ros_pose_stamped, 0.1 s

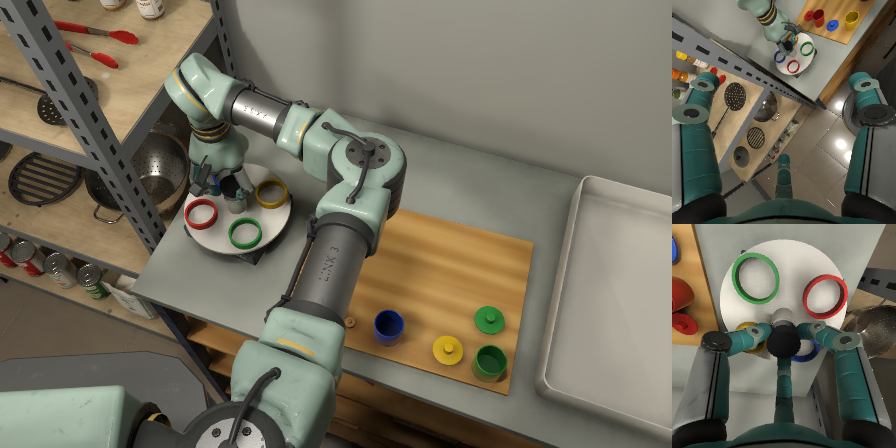R 559 -131 957, 0 0 -100, 71 70 0, 33, tips 0 -25 146, 21 12 146, -21 12 147. L 373 135 1263, 46 -51 -73, -80 -60 -8, 142, tips 0 82 147, 71 -41 147, -71 -41 147. Base. Camera -30 -308 1784, 52 0 -86, -5 -100 -3
right_pose: {position: {x: 0.5593, y: -0.1307, z: 0.9568}, orientation: {x: -0.387, y: -0.922, z: 0.000, w: 0.000}}
right_gripper: {position: 0.0327}
right_thumb: {thumb_x: 0.0000, thumb_y: -0.0249, thumb_z: 0.1464}
right_index: {index_x: 0.0209, index_y: 0.0120, index_z: 0.1465}
right_middle: {middle_x: -0.0207, middle_y: 0.0123, middle_z: 0.1469}
left_pose: {position: {x: 0.3734, y: 0.1354, z: 1.2625}, orientation: {x: 0.827, y: -0.428, z: 0.342, w: 0.129}}
left_gripper: {position: 0.1421}
left_thumb: {thumb_x: 0.0000, thumb_y: 0.0820, thumb_z: 0.1466}
left_index: {index_x: 0.0711, index_y: -0.0410, index_z: 0.1465}
left_middle: {middle_x: -0.0711, middle_y: -0.0411, middle_z: 0.1465}
base: {forward: 0.0000, left: 0.0000, turn_left: 0.000}

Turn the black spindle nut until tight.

right_pose: {position: {x: 0.5587, y: -0.1305, z: 0.9574}, orientation: {x: -0.342, y: -0.940, z: 0.000, w: 0.001}}
right_gripper: {position: 0.0190}
right_thumb: {thumb_x: 0.0000, thumb_y: -0.0245, thumb_z: 0.1460}
right_index: {index_x: 0.0199, index_y: 0.0110, index_z: 0.1460}
right_middle: {middle_x: -0.0198, middle_y: 0.0113, middle_z: 0.1464}
left_pose: {position: {x: 0.3730, y: 0.1357, z: 1.2626}, orientation: {x: 0.826, y: -0.428, z: 0.343, w: 0.128}}
base: {forward: 0.0000, left: 0.0001, turn_left: 0.000}
